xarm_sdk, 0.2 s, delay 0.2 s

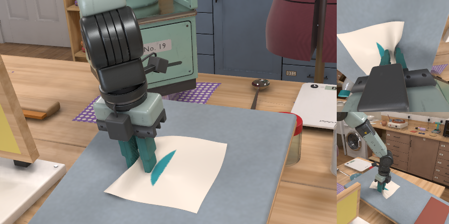R 135 422 93, -13 -11 -98, 70 -71 -1, 19. Camera 317 1065 508, -31 -84 -45, -92 37 -7
arm.set_servo_cartesian([135.4, 422.3, 92.8, -179.2, 10.0, 44.9])
arm.set_gripper_position(174)

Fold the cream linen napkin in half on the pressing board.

arm.set_servo_cartesian([130.2, 426.3, 89.8, -179.3, 10.0, 45.0])
arm.set_gripper_position(54)
